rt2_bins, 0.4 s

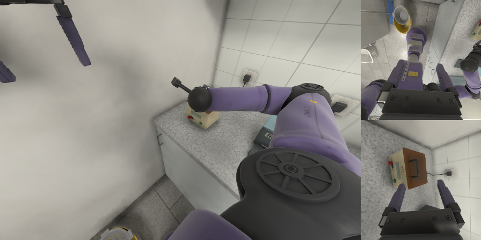R 340 -408 223, 50 -71 -50, 0 -57 82, 68. L 325 -48 438, 0 0 -100, 0 -100 0, 68. Camera 92 -61 487, 53 -50 -68, -69 -73 0

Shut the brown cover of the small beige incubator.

1 128 128 128 128 128 128 0 128 128 128 128 128 128 0
